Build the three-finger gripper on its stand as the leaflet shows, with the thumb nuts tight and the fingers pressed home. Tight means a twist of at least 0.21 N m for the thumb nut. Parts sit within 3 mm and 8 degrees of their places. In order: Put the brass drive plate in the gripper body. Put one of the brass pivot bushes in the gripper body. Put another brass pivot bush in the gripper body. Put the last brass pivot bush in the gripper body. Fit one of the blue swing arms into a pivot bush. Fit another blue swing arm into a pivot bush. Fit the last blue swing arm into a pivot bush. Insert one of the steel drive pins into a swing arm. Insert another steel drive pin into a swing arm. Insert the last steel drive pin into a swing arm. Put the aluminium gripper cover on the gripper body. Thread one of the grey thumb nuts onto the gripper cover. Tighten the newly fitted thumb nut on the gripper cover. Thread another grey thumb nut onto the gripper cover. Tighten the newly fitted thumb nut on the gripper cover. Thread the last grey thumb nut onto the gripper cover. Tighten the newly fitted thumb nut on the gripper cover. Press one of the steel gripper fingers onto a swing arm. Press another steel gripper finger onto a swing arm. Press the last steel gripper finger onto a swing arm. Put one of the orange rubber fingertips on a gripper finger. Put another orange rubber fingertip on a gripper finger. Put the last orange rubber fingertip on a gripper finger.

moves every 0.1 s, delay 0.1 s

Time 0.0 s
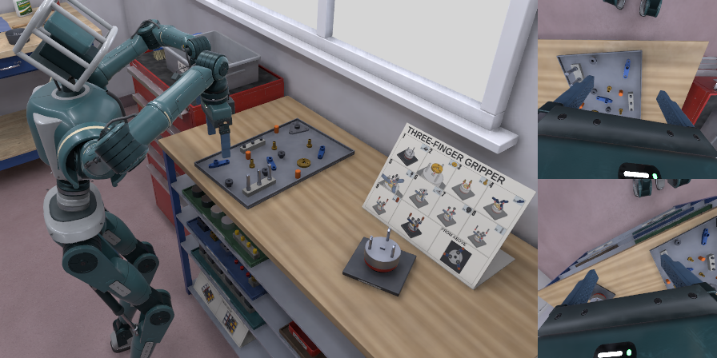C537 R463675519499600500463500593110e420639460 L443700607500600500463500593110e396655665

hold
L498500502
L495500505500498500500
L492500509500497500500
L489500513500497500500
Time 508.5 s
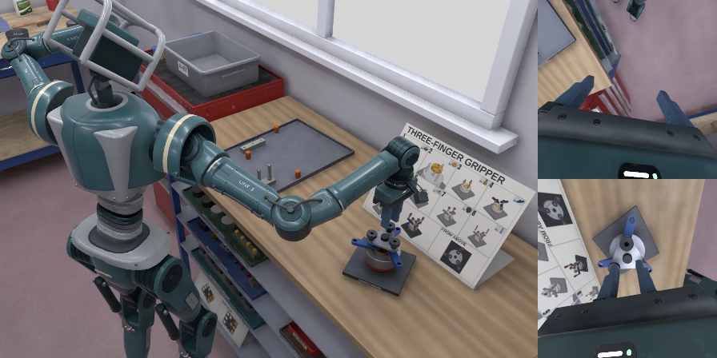C537 R572715487501600498425499434030e508685455 L375688620500600500400500505110e302653617

R481499535501484500500
R482499534501485501500
R484499531500487501500
R487500525500489500500
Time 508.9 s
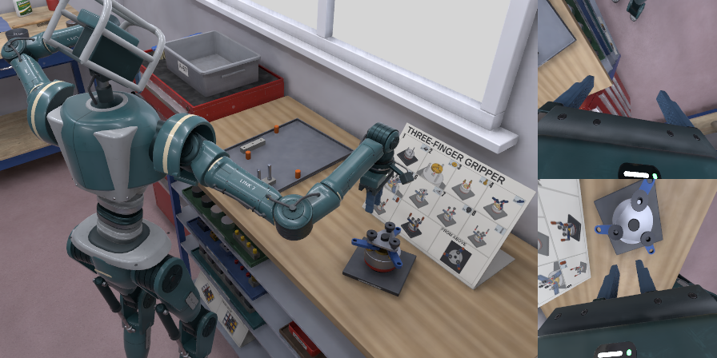C537 R563714502501600498443499418030e508685456 L375688620500600500400500505110e302653617

R490500519501491500500
R494501512501494500500
R497501507500497500500
hold
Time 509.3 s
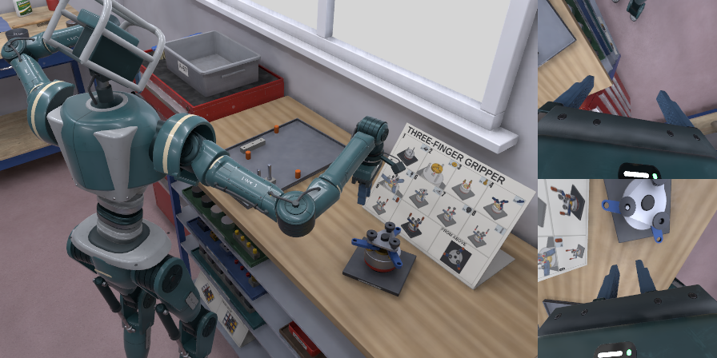C537 R560714509501600499453500412030e510683458 L375688620500600500400500505110e302653617

R500500501
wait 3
R499500500
R499501501501499501500
R499503502501498501500
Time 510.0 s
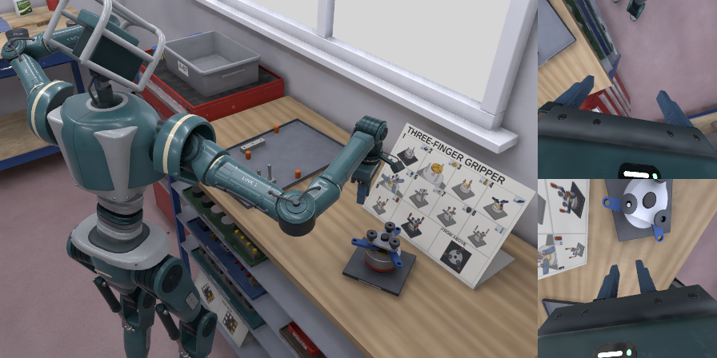C537 R559715510501600499453499412030e510683458 L375688620500600500400500505110e302653617

R498505504500498501500
R496506505501497501500
R495507507502496501500e500506501
R494509508502496502500
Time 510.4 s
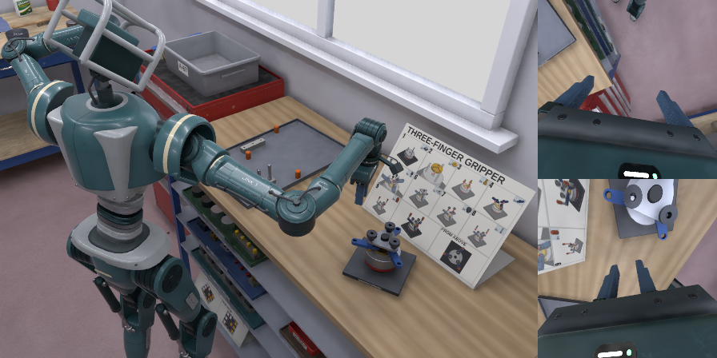C537 R558717512499600500457500410030e510683458 L375688620500600500400500505110e302653617

R493510510502496503500e501508504
R492511512502494503500e501510505
R491512514502493502500e501510505
R489513516503493503500e501511506
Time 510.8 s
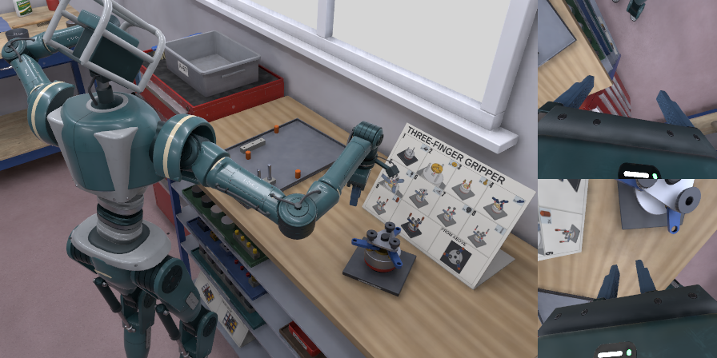C537 R555722517495600503464501407030e510687460 L375688620500600500400500505110e302653617

R488513519503492503500e501511507
R487514521503491503500e502511509
R485513524504490503500e502512510
R483512526505489503500e503512511
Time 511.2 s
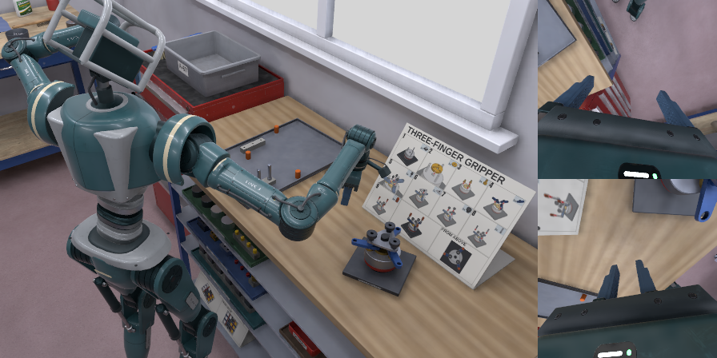C537 R550728526490599506477504403030e511691463 L375687620500600500400500505110e302653617

R481512528505488503500e503511513
R480511530504487503500e504511515
R479508532505486503500e505510517
R477507533505485503500e505510518
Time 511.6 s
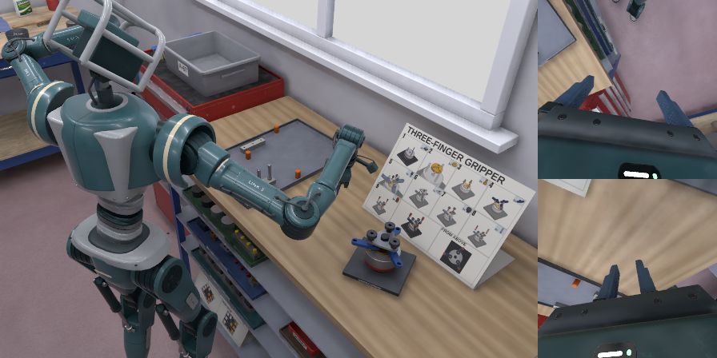C537 R541733539484598510496510401030e513696469 L375688620500600500400500505110e302653617

R476505533505485502500
R475504534505484501500
R473502534505484500500e505505522
R473500533505484500500e506502522
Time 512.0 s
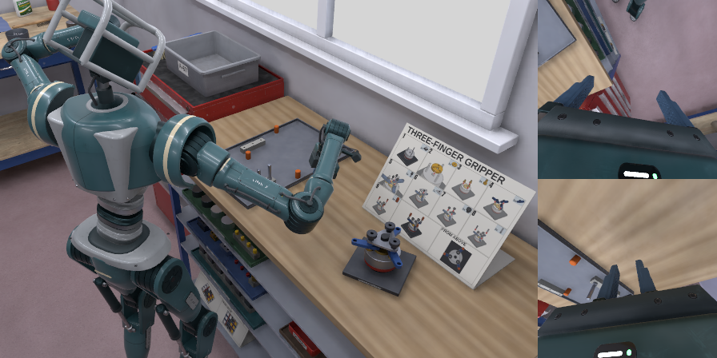C537 R530735554479597513519517403030e515700477 L375687620500600500400500505110e302653617

R473498531505483500500e506500522
R473496530504483499500e506498523
R474495528503483498500e507495523
R474495525503483498500e507493522
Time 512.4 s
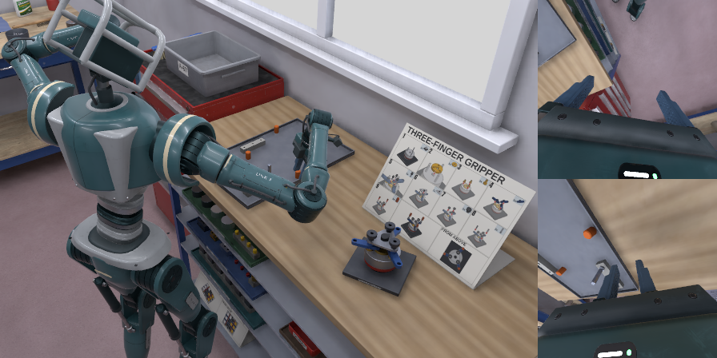C537 R520734566477596513541522411030e518700488 L375687620500600500400500505110e302653617

R475494522503483497500e506491521
R477493519503484496500e505489520
R479494517502484496500e505487520
R481494515501485496500e505486519
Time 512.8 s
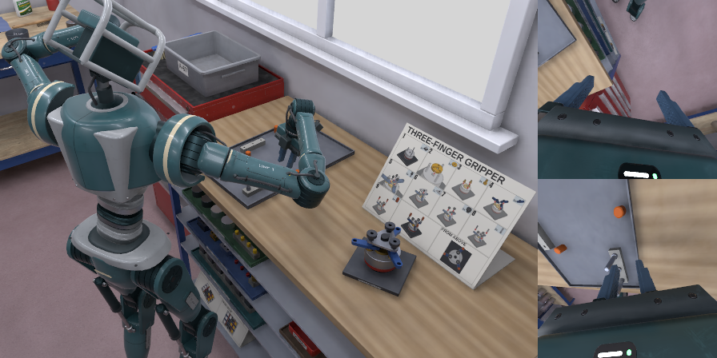C537 R508731577479597510566522428030e521696498 L375687620500600500400500505110e302653617

R483494512501486495500e504485517
R485494509501487495500e504485515
R487494507500488495500e503484514
R490495506499489495500e503484513
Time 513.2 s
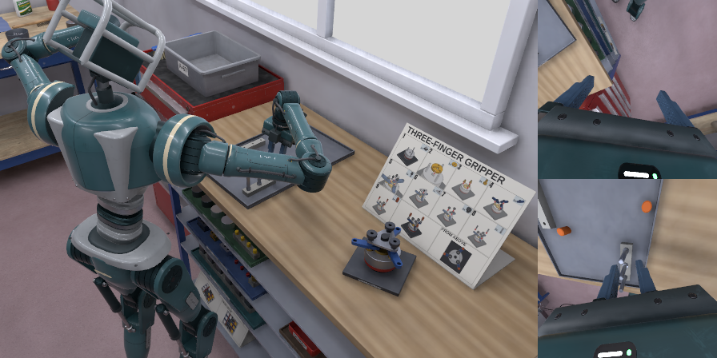C537 R500729583485599507581516444030e523689506 L375688620500600500400500505110e302653617

R492496505500490495500e502483511
R494496503500491495500e502485509
R496496502499492495500e501485509
R497497501498493496500e501487508
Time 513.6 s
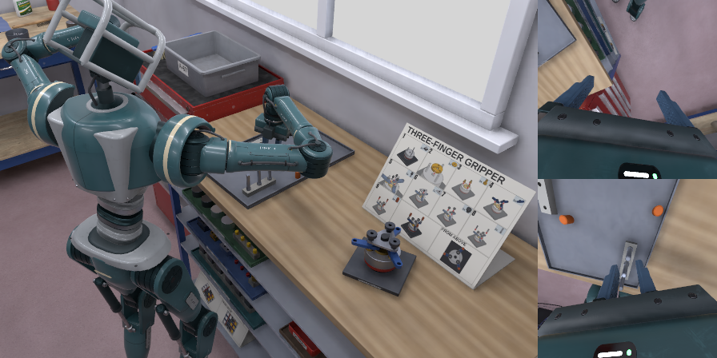C537 R497727584492600504590509457030e524682511 L375688620500600500400500505110e302653617

R498497500499493496500e500487506
R499497500499495496500e500489504
R499498500499496497500
R499499500499496498500e500493502
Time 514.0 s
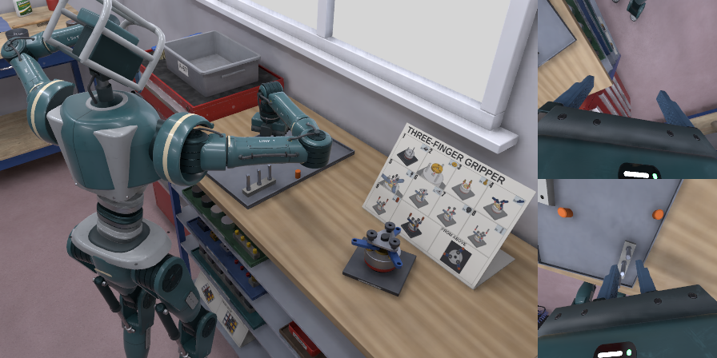C537 R496725585498600502594502465030e524676514 L375687620500600500400500505110e302652617

R500499500500497498500 Le501503500
R501499499e501494500
hold
R500497501500500500500
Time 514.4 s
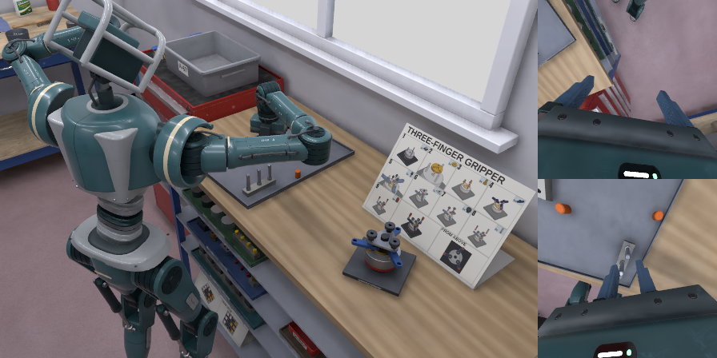C537 R496725585500600502595500469030e524675515 L375688620500600500400500505110e302654617

R500500500
R500501500
hold
hold
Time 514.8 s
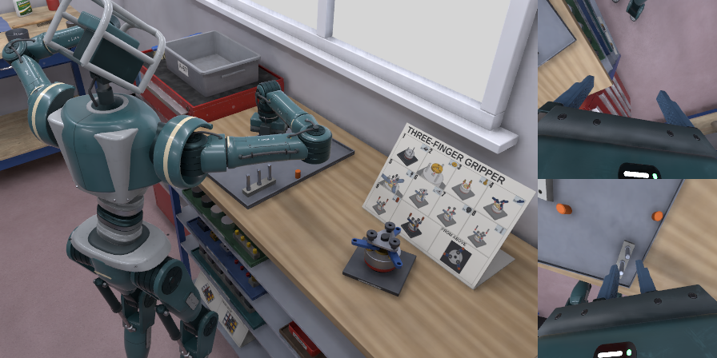C537 R496725585500600501595500469030e524674515 L375687620500600500400500505110e303654617

R500502500
R500504500
R500507499
R500510499500500500494
R500515500
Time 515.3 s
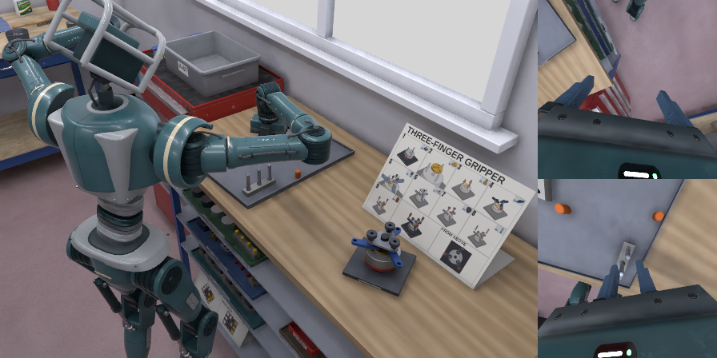C537 R496727584500600501595500469030e524674515 L375688620500600500400500505110e303654617

R500518500
R501520500
R501522500
R500522499
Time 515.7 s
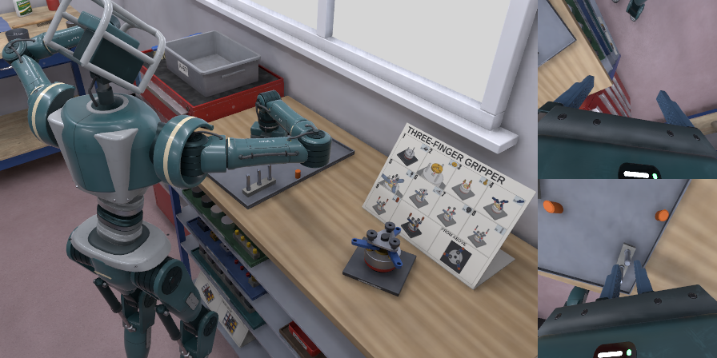C537 R496733584500600501595500469024e524677514 L375688620500600500400500505110e303654617

R500521499
R500520501
R500519501
R500516500
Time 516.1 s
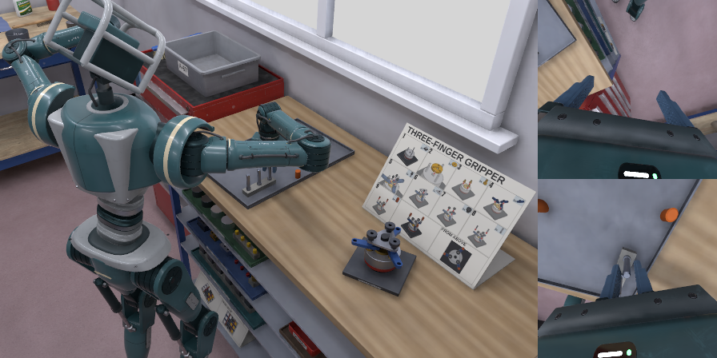C537 R496743584500600501595500469024e524681515 L375688620500600500400500505110e303654617

R499511500
R499507500
R500504500
hold
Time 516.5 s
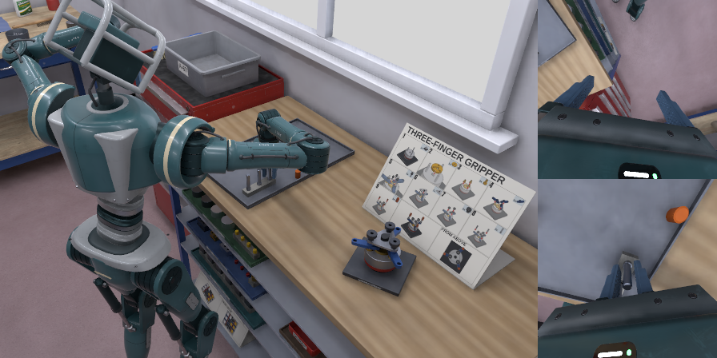C537 R496749584500600501595500469024e524683515 L375688620500600500400500505110e303654617

hold
hold
R500500500500500500476
hold
hold
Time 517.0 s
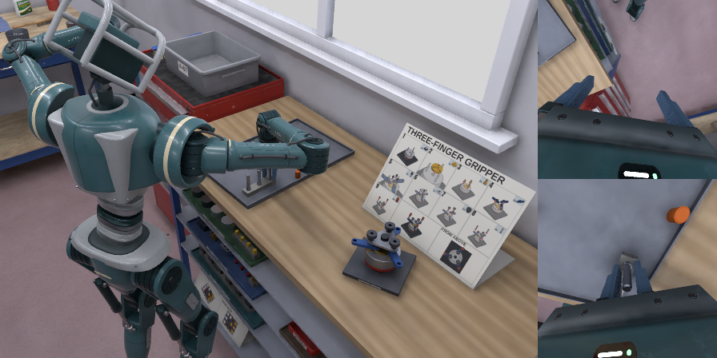C537 R496750584500600501595500469018e524683515 L375688620500600500400500505110e303654617

hold
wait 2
R500499500
R500497500
R500494501
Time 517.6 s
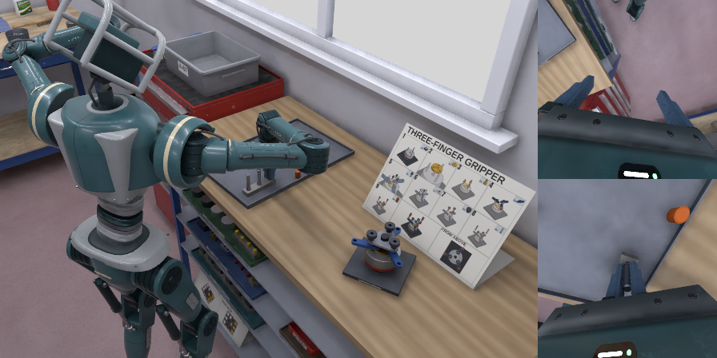C537 R496750584500600501595500469011e524683515 L375688620500600500400500505110e303654617

R499492500
R499489500
R500488500
R501489500
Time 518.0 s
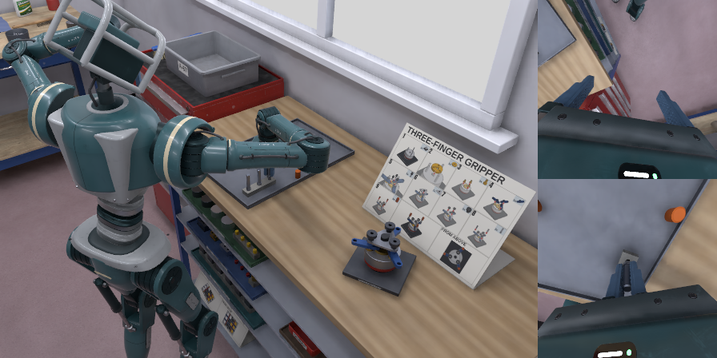C537 R496746584500600501595500469011e524682515 L375688620500600500400500505110e303654617

R501489500
R500484500
R500478499e501489499
R502470498
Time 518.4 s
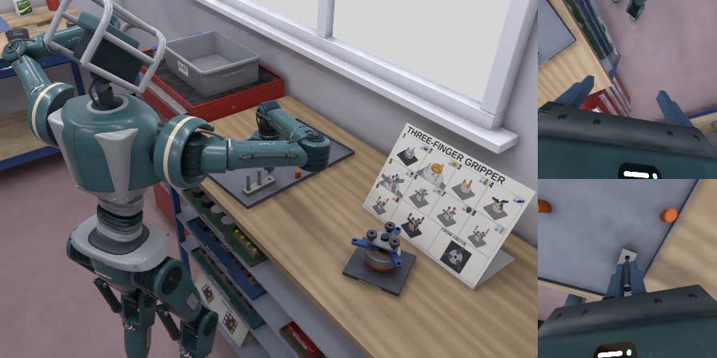C537 R496740584500600501595500469011e524680515 L375688620500600500400500505110e303654617

R505464495
R511466486
R518472476
R523481468
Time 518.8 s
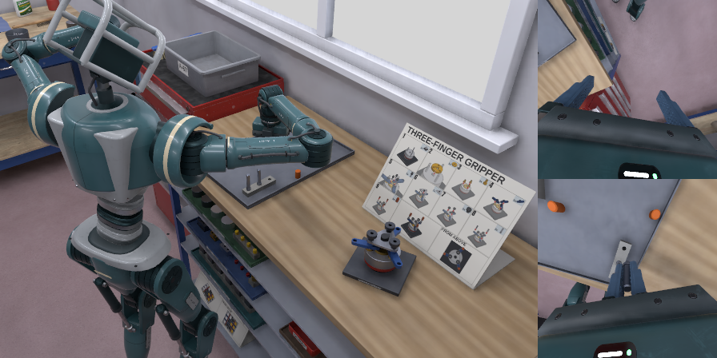C537 R499726581500600502595500469011e525674510 L375688620500600500400500505110e302653617

R526490463499498500500
R528496461499496500500
R528498462500495500500
R528497462500494500500
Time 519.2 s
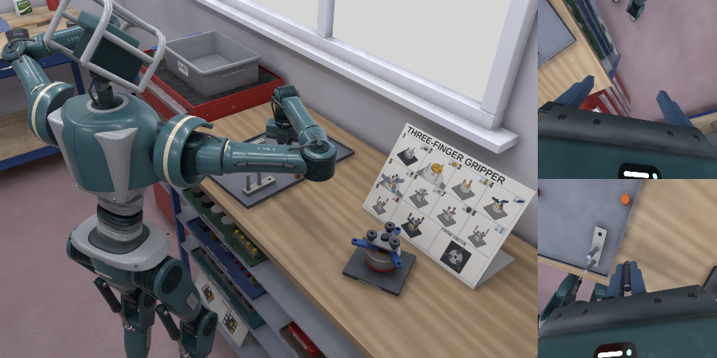C537 R510720565500600501596500472011e525672492 L375688620500600500400500505110e302654617

R528495461500494500500
R528495462499494500500
R528497463499494499500
R528497463500494499500
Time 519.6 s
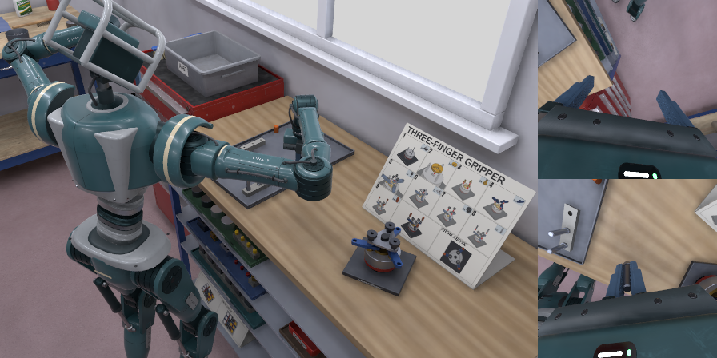C537 R522719548500600501598500481011e520671473 L375687620500600500400500505110e302654617

R527496462500494500500
R527496461500494500500
R527497461500494500500
R528497462499494500500e485501479
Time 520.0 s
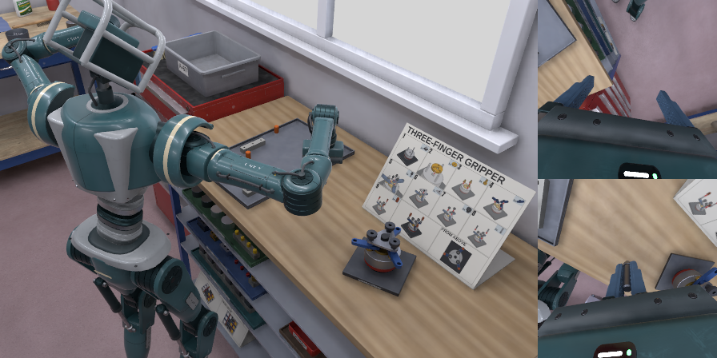C537 R534717531500600502600500490011e512670459 L375688620500600500400500505110e302654617

R529497462499494499500
R529496461500494499500
R528496461500494500500e489501487
R527496461500494500500
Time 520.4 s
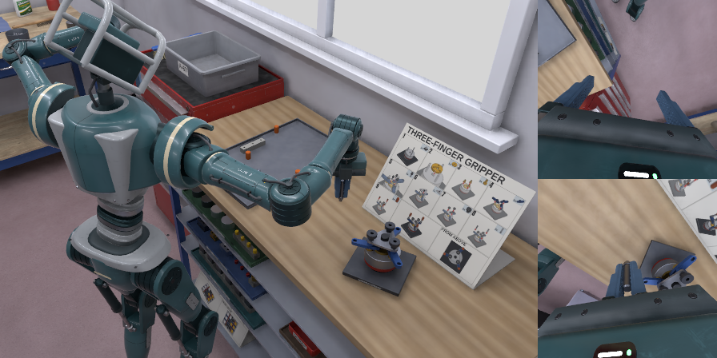C537 R547716514500600502600500500011e505669451 L375688620500600500400500505110e303654617

R527497462499494500500
R527497462499494500500
R527496462500494499500
R527496462500494499500e499502499
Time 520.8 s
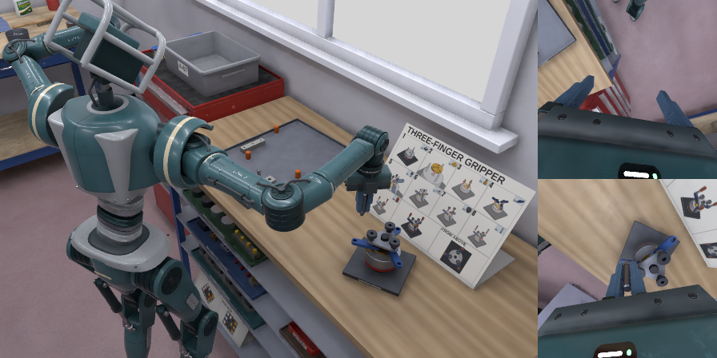C537 R557714498499600501600500508011e502669447 L375687620500600500400500505110e303654617

R528496463499494499500 Le499496500
R530498462499494500500e506500506
R529503462500495500500
R522514471500497499500
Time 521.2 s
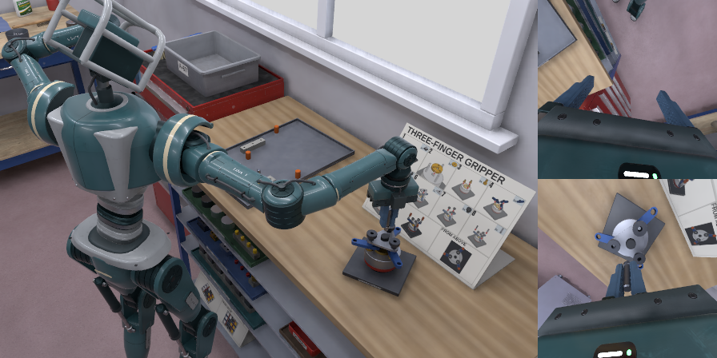C537 R571713479500600501598500518011e503668448 L375687620500600500400500505110e302653617

R514523481
R507527491
R502524498500500500500
R500517501
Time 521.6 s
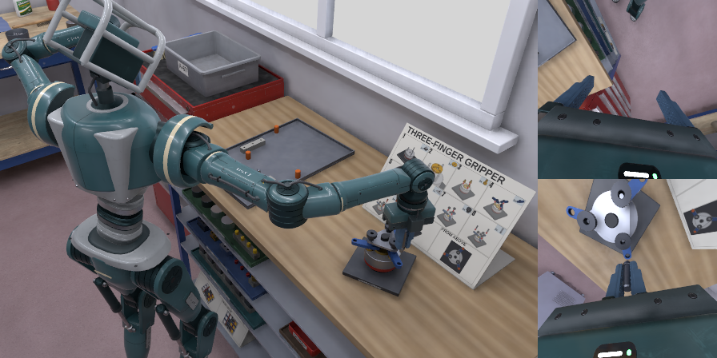C537 R578722469500600501598499521011e505670450 L375688620500600500400500505110e302653617

R499510501
hold
R500501500
hold
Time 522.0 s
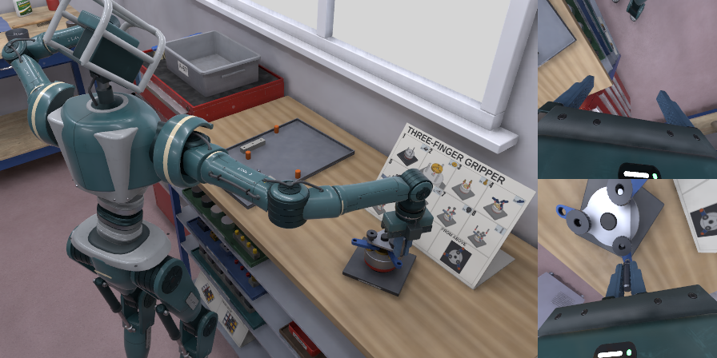C537 R578727470500600501598500521011e505670450 L375687620500600500400500505110e302653617

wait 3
R501499499
hold
R500500499
R500502499
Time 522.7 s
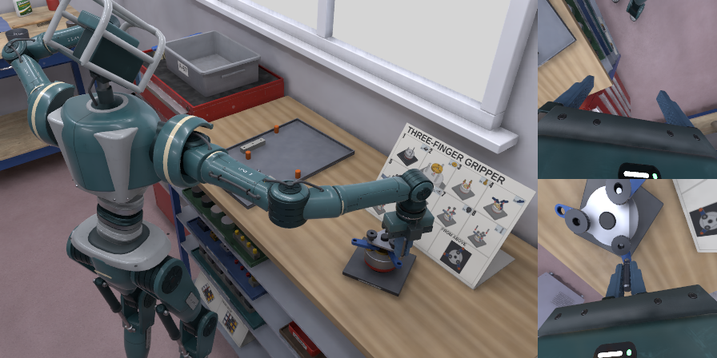C537 R578727469500600501598500520011e505670450 L375688620500600500400500505110e302653617

R500503499
R500504500
R499505500
R499504499
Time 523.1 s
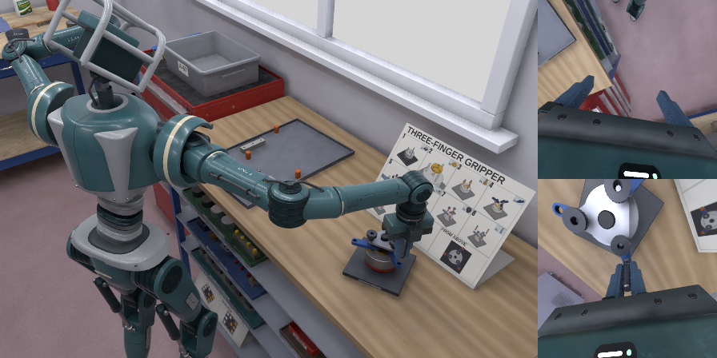C537 R578728469500600501598500520011e505670450 L375688620500600500400500505110e302653617

R500502499
R500501500
R500502500
R500502500
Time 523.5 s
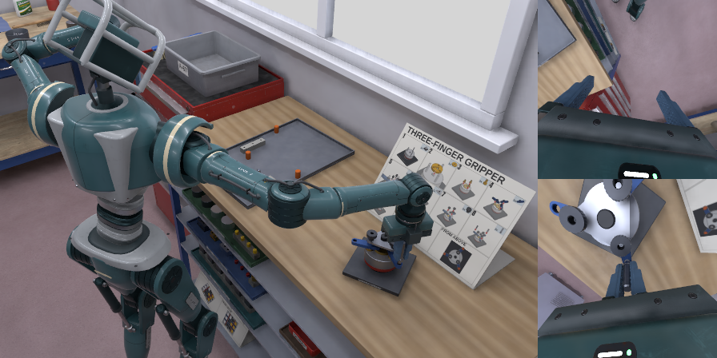C537 R578729469500600501598500520011e505670450 L375688620500600500400500505110e302653617

hold
R500501500
hold
R500502500
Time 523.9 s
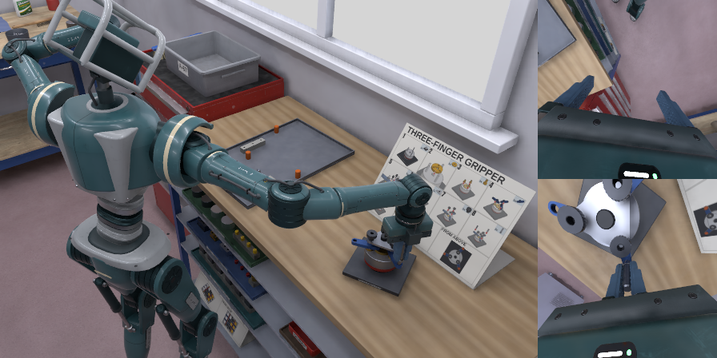C537 R578730469500600501598500520011e505670450 L375688620500600500400500505110e302653617

R500502500
R500502500
R501502500
R501502500
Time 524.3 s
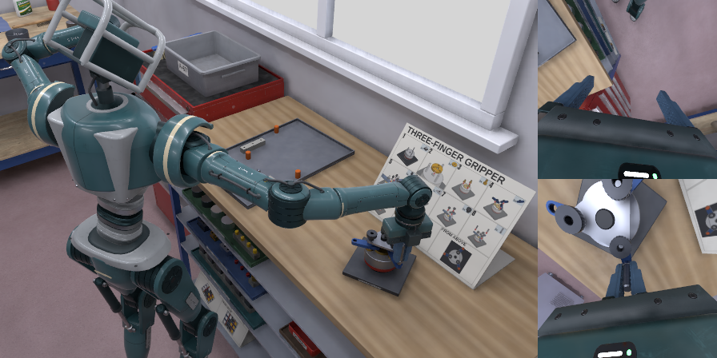C537 R578731469500600501598500520011e505670451 L375688620500600500400500505110e302653617

R501502500
R501503500e500504500
R501503500 Le500498500
R500502500e499502499
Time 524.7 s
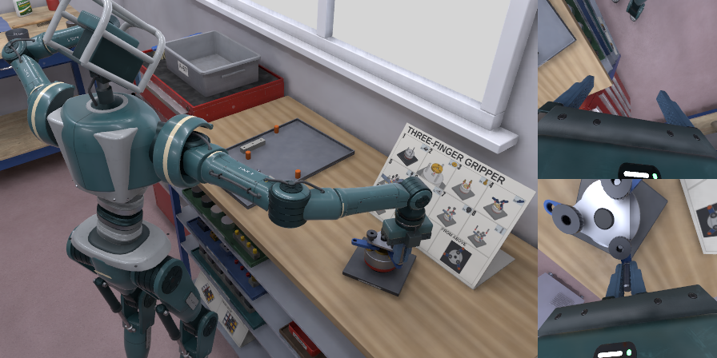C537 R578732469500600501598500520011e506671451 L375688620500600500400500505110e303654617

hold
R501501500
hold
hold
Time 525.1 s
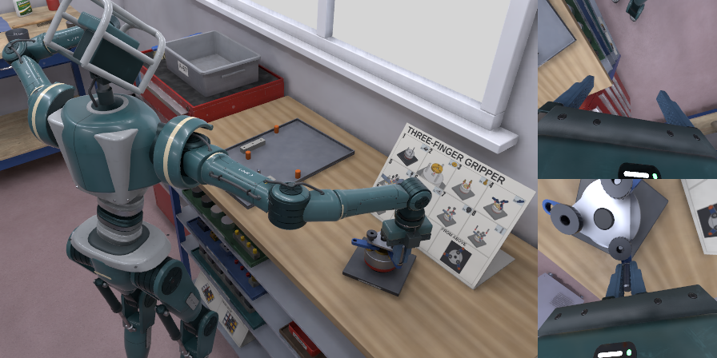C537 R578733469500600501598500521011e505671451 L375688620500600500400500505110e303654617

R501502500
hold
R501504500
R501505500
R501506500
R501507500
R501508500
R501509500
R501501500500500500500
hold
